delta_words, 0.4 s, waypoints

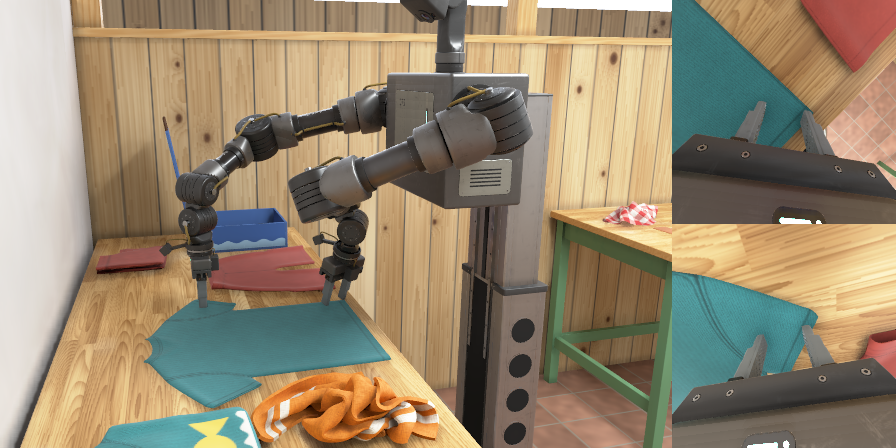R -341 567 1503, 0 100 0, -26 0 97, 50. L -4 565 1512, -22 95 22, 70 0 71, 50. Base. Camera 590, 0 24 97, 100 0 0

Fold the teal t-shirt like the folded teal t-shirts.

R down 9 L down 8 tipaway 0 B500500500
